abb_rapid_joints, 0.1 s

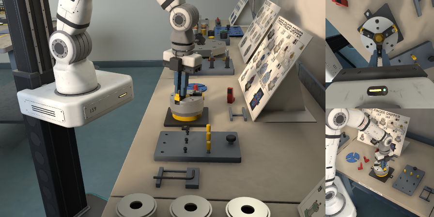R joints -9 19 123 1 43 -80, 457 68 108, -9 0 -100, 100 -4 -9, 11. Torso joints 524. Base. Camera 981 -771 468, -53 75 -39, 83 56 -5
MoveAbsJ [-9.2,19.0,123.3,1.4,42.8,-79.5], vmax, fine, tool0;
g_MoveTo 11.3;
Set_torso [523.9];
Set_base [0.0,0.0,0.0];

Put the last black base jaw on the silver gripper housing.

MoveAbsJ [-9.3,19.0,123.9,1.2,41.3,-79.3], vmax, fine, tool0;
g_MoveTo 0.3;
